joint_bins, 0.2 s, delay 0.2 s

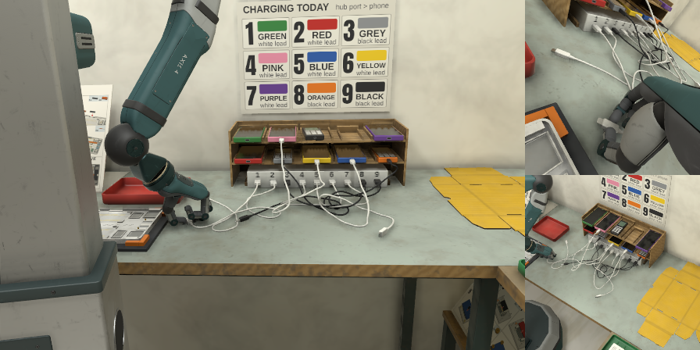R joints 59 86 131 -76 21, 226 -230 816, 22 6 -97, 24 -97 0, 2, tips 17 34 106, 19 58 108, 6 43 71. Torso joints 854. Base. Camera -644 -262 1178, 95 -14 -29, -15 -99 -3

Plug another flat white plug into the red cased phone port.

127 133 125 119 152 2 128 128 128 128 128 128 128 128 128 128 128 128 128
